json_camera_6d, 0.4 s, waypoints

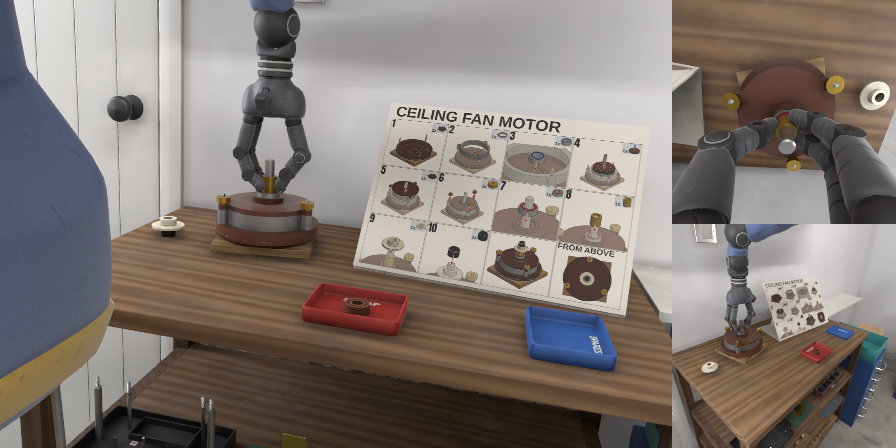R -115 -79 1139, -7 96 26, -97 -12 22, 12, tips 0 -18 176, 15 15 177, -15 17 178. Base. Camera 350, 7 -96 -26
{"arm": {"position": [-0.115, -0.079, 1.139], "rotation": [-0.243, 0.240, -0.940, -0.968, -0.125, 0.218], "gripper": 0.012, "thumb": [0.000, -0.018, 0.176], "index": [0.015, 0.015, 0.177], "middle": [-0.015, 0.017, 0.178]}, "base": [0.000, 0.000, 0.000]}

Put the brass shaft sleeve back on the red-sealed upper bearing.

{"arm": {"position": [-0.115, -0.079, 1.139], "rotation": [-0.244, 0.243, -0.939, -0.967, -0.128, 0.218], "gripper": 0.014, "thumb": [0.000, -0.020, 0.176], "index": [0.015, 0.018, 0.177], "middle": [-0.015, 0.019, 0.178]}, "base": [0.000, 0.001, 0.000]}
